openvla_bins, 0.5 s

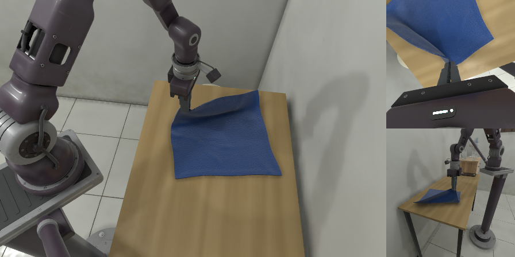R -23 -66 796, -3 55 83, -32 79 -53, 5. Camera 1502, 3 -56 -83

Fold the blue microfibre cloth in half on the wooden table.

124 185 106 124 183 207 15
